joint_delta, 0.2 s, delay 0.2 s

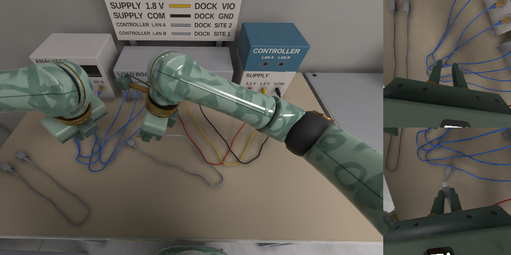R joints 69 4 -67 98 97 -107 32, 417 117 85, 3 40 -91, 100 -8 -1, 15. L joints 96 55 -96 132 110 -126 172, 419 277 93, 24 33 -91, 78 -62 -2, 25. Torso joints 304. Base. Head 0 54. Camera 153 1 470, 59 0 -80, 0 -100 0

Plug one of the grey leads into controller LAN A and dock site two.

R498590548503549491416486 L801237146458461875504500 E500499
